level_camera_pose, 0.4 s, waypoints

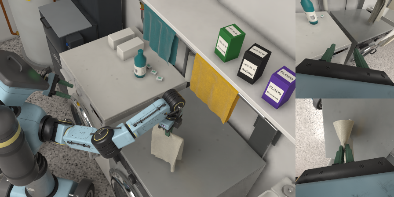R 130 1183 797, -1 100 -3, 59 3 81, 8. L -352 1275 1096, 89 45 -2, -6 7 -100, 58. Camera 1422, 3 77 64, 100 -3 0
R533796449499600497559503581008 L412819524589545498494507400058

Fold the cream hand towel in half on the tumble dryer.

R533796448499600493533507594004
